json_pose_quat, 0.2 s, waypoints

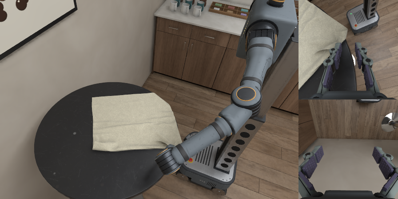R 402 -336 1417, 0 0 -100, 0 100 0, 106. L 247 610 1117, -5 -65 -76, -93 31 -21, 31. Camera 223 1088 1908, 22 -65 -73, -93 -38 5
{"right": {"position": [0.402, -0.336, 1.417], "rotation": [0.001, 0.000, -1.000, 0.001], "gripper": 0.106}, "left": {"position": [0.247, 0.610, 1.117], "rotation": [0.214, 0.520, -0.780, 0.275], "gripper": 0.031}}

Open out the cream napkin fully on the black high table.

{"right": {"position": [0.402, -0.337, 1.417], "rotation": [0.000, 0.000, -1.000, 0.001]}, "left": {"position": [0.295, 0.651, 1.147], "rotation": [0.133, 0.495, -0.827, 0.231], "gripper": 0.034}}
